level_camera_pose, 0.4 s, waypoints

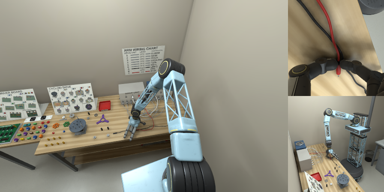R -96 1072 610, -12 99 -6, -42 -10 -90, 4, tips 0 -8 157, 30 124 157, 0 19 158, -30 125 157. Base. Camera 1075, 0 71 70, 100 0 0
R476768403488599494458490410004t500500500i500500500m500500500r500500500 B500500500

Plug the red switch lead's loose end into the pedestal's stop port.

R476769403488599494458490410000t500510493i500495504m500482491r500493506
